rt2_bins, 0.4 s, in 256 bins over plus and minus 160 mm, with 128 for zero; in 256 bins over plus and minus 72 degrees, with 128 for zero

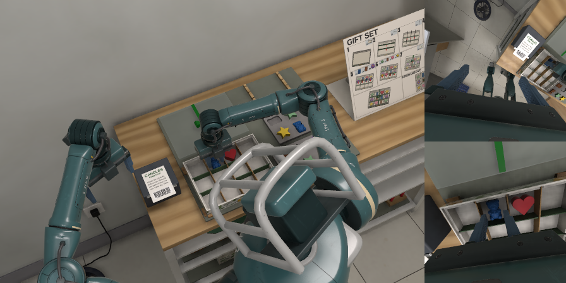R 475 -183 910, 0 0 -100, -33 -94 0, 35. L 477 158 1189, 0 0 -100, 0 -100 0, 110. Base. Camera -156 323 2147, 46 -36 -81, -69 -72 -7

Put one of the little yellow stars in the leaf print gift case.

0 120 105 151 128 128 128 174 128 128 128 128 128 128 0 128 128 128
